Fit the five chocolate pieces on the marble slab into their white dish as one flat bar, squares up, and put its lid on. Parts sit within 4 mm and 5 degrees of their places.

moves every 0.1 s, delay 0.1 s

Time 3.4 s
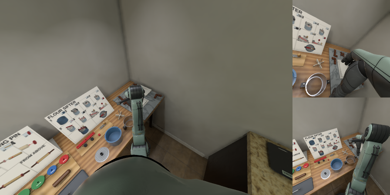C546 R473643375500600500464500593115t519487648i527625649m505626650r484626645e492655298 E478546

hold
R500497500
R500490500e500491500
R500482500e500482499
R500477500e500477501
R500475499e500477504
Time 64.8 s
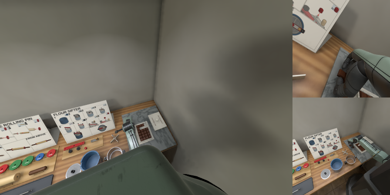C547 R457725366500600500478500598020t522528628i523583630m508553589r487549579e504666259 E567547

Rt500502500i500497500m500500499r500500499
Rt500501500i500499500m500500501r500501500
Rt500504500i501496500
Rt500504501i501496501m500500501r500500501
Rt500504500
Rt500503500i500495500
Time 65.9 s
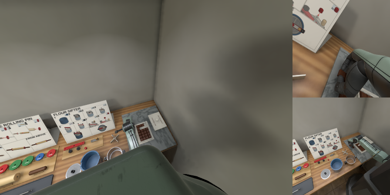C547 R457725366501600500478500598009t522535628i524574630m508552589r487549579e504666259 E567547

Rm500500496r500500496
Rt501509497i502490496m500500496r500500497
R499500501i501490496m500500496r500500497
R494500505m500500496r500500497
R488500510m500500496r500501497
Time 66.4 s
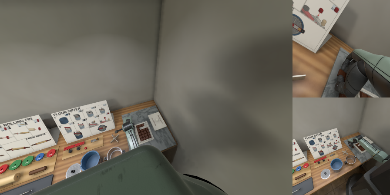C547 R457725367501600500478500598009t523536629i524574631m508553582r487549573e504666260 E567547

R486500512
R487500510m501500497r500501497
R493500505
R498500501m500501498r500501498
hold
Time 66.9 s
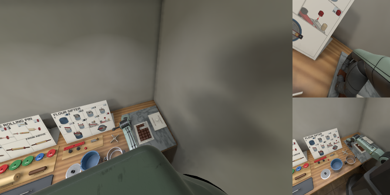C547 R451725371501600500478500598009t523536629i524574631m509553577r487550569e500664265 E567547

Rm500501499r499502499
Rt500507497i501492497r500501499
Rt500502499i500497499r500499500
R500501500t500499500i500501500m500499501
hold
R501500500t500498500i500501500
R500499500i500501500
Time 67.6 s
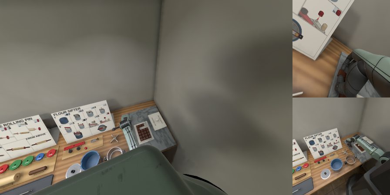C547 R451725371500600500478500598010t522535629i524575631m508553577r486550568e500664266 E567547

R500498500t500497500i499504500
R500493500t500495500i499507500m500500503r500499504
R500489500t500497500m500500507r500499506
R501489499500494500500m500499508r500499507
R502492499500487500500m499500507r500499507
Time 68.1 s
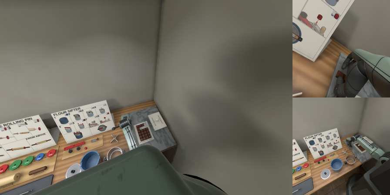C547 R451722371500600500477500597018t522530629i523582631m508552582r487549573e500664265 E567547

R504494498500481500500m499500505
R504496497499476500500m500500504r500500503
R504496497499474501500m500500502
R504496498500473501500r500500501
R505498498500472500500
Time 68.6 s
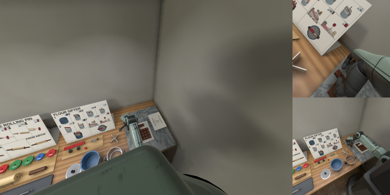C547 R453719370500600500439500579018t522530629i523583631m508552589r487548579e503664267 E567547

R505499497499471500500
R505499497499469500500
R506499497499468500500
R506499497499467500500
R506500496499465500500
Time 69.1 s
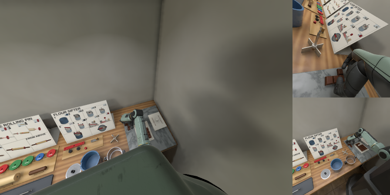C547 R456718368501600501405500532018t522530629i523583631m508552589r487548579e504661277 E567547

R506500496499465500500
R505500497499471500500
R503500498498480500500
R502500498498489500500
hold
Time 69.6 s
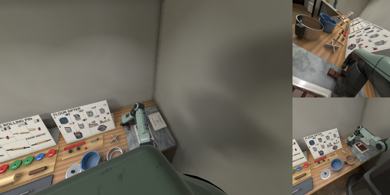C547 R458718366500600500402500480018t522530629i523583631m508552589r487548579e503654292 E567547

R500500500500499499500
R500500500
hold
R500504500
R501509500500501500500
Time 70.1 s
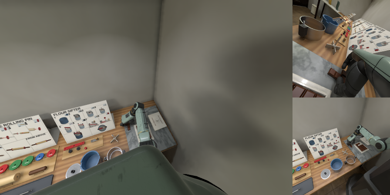C547 R458718366500600500403500478018t522530629i523583631m508552589r487548579e502653294 E567547

R501512500
R501513499
R500510500
R500506500
hold
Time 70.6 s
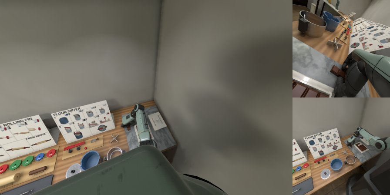C547 R459724366500600500402500479018t522530629i523583631m508552589r487548579e502652295 E567547

hold
R500500500i500499500
Rt500504500i501496500
Rt500505500i501494500
Ri501494500
Ri501494500
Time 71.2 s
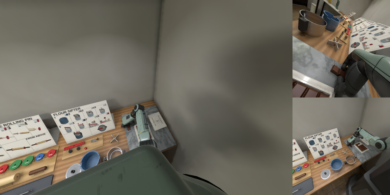C547 R459725366500600500402500479012t522534629i524578631m508552589r487548579e502652295 E567547

Rt500502500i501494500
Rt500502500i500494500
Rt500499499i500498498
Rt500502498i500497497m500500498r500500498
Rt501505498i501496497m500500496r500500496
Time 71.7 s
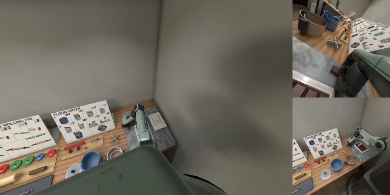C547 R459725366500600500402500479010t522534629i524573631m508552589r487548579e502652295 E567547

Rt501505498
Rt500506498i501493498m500500496r500500496
Rm500500496r500500497
R500499499m500500496r500500497
R500497500m500500496r500501497
